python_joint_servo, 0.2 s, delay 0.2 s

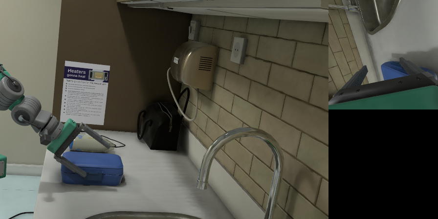R joints -11 -19 40 114 -28 -5 -113, 525 251 108, 60 59 -54, -38 -39 -84, 110. Torso joints 505. Camera 1334 -703 575, -50 84 -22, 83 54 14
arm.servo_j([-0.191, -0.340, 0.695, 1.984, -0.487, -0.093, -1.975])
arm.gripper.move(0.110)
torso.move(0.505)

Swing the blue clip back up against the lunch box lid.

arm.servo_j([-0.165, -0.333, 0.659, 1.952, -0.496, 0.006, -1.956])
